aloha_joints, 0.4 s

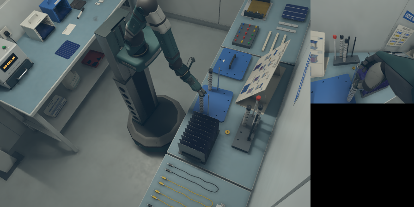R joints 5 24 141 -29 36, 507 -5 275, 23 34 -91, 84 -54 1, 38, tips 15 20 124, 24 73 126, 7 73 125. Torso joints 814. Base. Camera 945 -739 1564, -41 34 -85, 80 57 -16
[0.083, 0.423, 2.464, -0.506, 0.629, 0.40, 0.015, 0.020, 0.124, 0.024, 0.073, 0.126, 0.007, 0.073, 0.125, 0.814, 0.000, 0.000, 0.000]

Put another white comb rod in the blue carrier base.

[0.060, 0.398, 2.285, -0.287, 0.567, 0.40, 0.015, 0.020, 0.125, 0.024, 0.074, 0.126, 0.007, 0.074, 0.125, 0.814, 0.000, 0.000, -0.001]
